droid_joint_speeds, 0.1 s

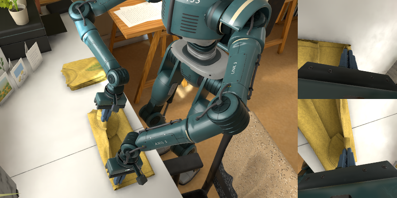R joints 73 17 -107 97 -132 76 19, 447 -33 82, 36 -7 -93, 89 -27 36, 3. L joints 80 33 -120 79 73 -40 -47, 548 198 40, 30 -9 -95, 92 -26 31, 4. Torso joints 432. Base. Camera 726 572 931, -42 -51 -75, -77 63 1

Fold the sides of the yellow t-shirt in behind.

[-0.10, -0.12, -0.14, 0.05, -0.29, 0.13, 0.27, 0.98, 0.11, 0.04, -0.26, 0.16, -0.29, 0.28, 0.38, 0.98, -0.008, 0.000, 0.000, 0.00]
